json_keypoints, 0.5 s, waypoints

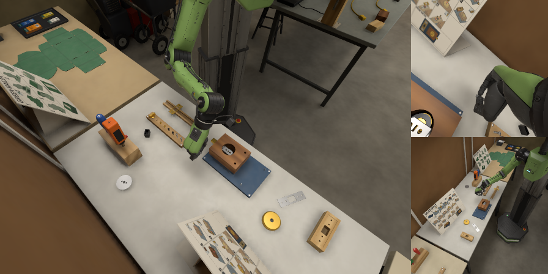R 430 -376 100, -9 10 -99, 47 -87 -13, 0, tips 17 36 107, 19 53 108, 6 44 65, -10 42 58. Base. Camera 790 -511 806, -49 22 -84, 40 91 1
{"arm": {"points": [440.8, -387.9, 219.4, 425.8, -367.3, 101.7, 435.2, -384.7, 99.2], "thumb": [17.0, 35.5, 106.5], "index": [18.9, 53.1, 108.1], "middle": [6.3, 43.6, 64.6], "ring": [-9.8, 41.8, 58.1]}, "base": [0.0, 0.0, 0.000]}

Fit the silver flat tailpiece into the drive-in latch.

{"arm": {"points": [444.2, -335.4, 215.4, 429.1, -301.8, 100.8, 438.9, -319.0, 96.2], "thumb": [17.7, 40.6, 104.2], "index": [19.5, 49.3, 105.7], "middle": [6.2, 43.6, 65.4]}}
